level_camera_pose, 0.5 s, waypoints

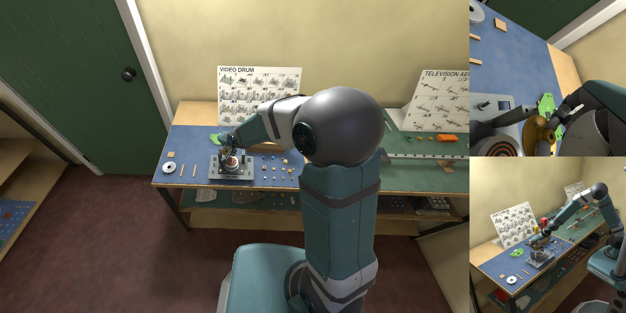R -24 625 505, 15 98 14, -62 -2 79, 7, tips 18 32 106, 18 61 108, 6 45 63. Base. Head 10 53. Camera 729, 0 80 60, 100 0 0
R494656376515598514438498579007t500500500i500500500m500500500 B500500500 E500500

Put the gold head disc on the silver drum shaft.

R497658371516598514438499579000t500506497i502491495 E499500
